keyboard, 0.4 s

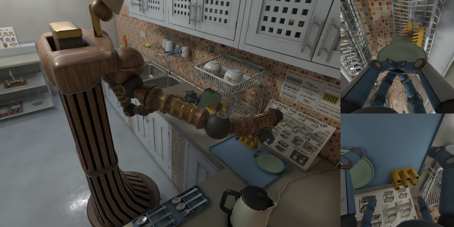R 520 849 1001, -5 91 41, 12 -40 91, 180, tips 0 -100 179, 100 0 179, 0 100 179, -100 0 179. L 203 751 1367, 69 31 66, 26 75 -61, 6, tips 0 12 177, 11 0 178, -1 -14 178, -12 -2 178. Base. Camera 980, 0 54 84, 100 0 0

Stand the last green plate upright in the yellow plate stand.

R> d67 f30 s55 k15 e3 l1 L> x6 index 0 -1 0
